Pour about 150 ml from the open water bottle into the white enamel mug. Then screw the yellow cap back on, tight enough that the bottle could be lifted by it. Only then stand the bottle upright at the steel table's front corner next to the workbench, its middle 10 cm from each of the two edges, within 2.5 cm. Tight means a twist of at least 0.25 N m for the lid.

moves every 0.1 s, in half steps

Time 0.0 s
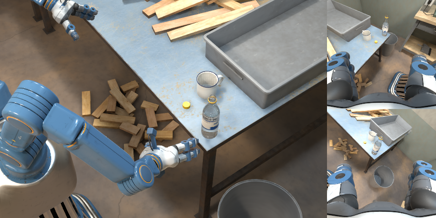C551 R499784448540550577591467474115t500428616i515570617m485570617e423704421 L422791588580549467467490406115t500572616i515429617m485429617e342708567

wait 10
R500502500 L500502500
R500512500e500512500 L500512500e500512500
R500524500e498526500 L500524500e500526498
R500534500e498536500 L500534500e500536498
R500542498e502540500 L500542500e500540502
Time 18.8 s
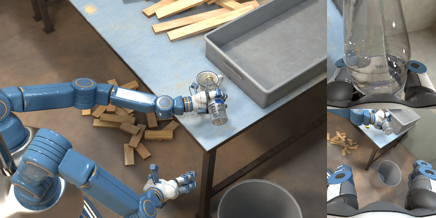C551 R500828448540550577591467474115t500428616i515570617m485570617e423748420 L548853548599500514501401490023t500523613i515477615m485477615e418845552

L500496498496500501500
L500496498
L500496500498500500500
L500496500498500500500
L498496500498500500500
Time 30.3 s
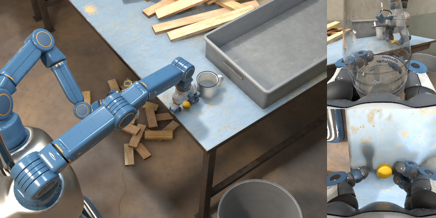C551 R514875562506600506573491568048t500464607i515535610m485535610e456814505 L466873566597500523523500403023t500523613i515477615m485477615e373825599

Rt500504501i500495500m500495500
hold
R500506500
Rt500505500i500494499m500494499
Ri500494500m500494500
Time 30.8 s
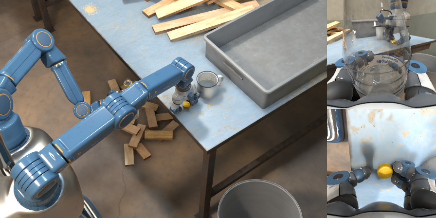C551 R514875562506600506573492568037t500469607i515529610m485529610e456813505 L466873566597500523523500403023t500523613i515477615m485477615e373825599

Rt500504501
Rt500504501i500495500m500495500
Rt500504501i500495500m500495500
Rt500504501i500494500m500494500
Rt500504501i500495500m500495500
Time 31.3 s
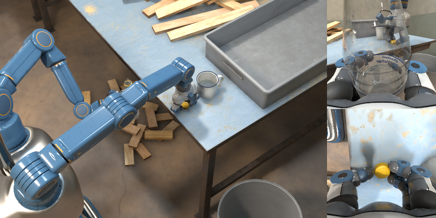C551 R514875562506600506573492568024t500475608i515522610m485522610e456813505 L466873566597500523523500403023t500523613i515477615m485477615e373825599

Rt500504501i500494500m500494500
Rt500500499i500499499m500499499
Rt500501498i500498498m500498498
Rt500503497i500497497m500497497
Rt500504498
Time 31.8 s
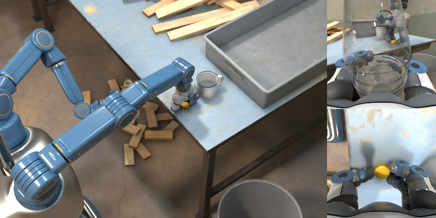C551 R514876562506600506573491568022t500476607i516521609m484521609e456813505 L466873566597500523523500403023t500523613i515477615m485477615e373825599

Rm501497498
Ri499497499
hold
hold
hold
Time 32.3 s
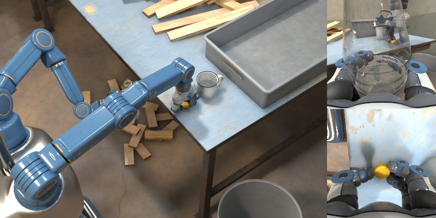C551 R514876562506600506573491568022t500477607i516520609m484521609e456813505 L466873566597500523523500403023t500523613i515477615m485477615e373825599

hold
Li501509497m501509497
hold
hold
hold
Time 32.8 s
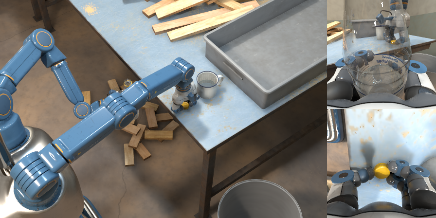C551 R514876562506600506573491568022t500477607i516520609m484521609e456813505 L466873566597500523523500403023t500523613i515477616m485477616e373825599

hold
R500500500
R500496498
R498486499
R497474497
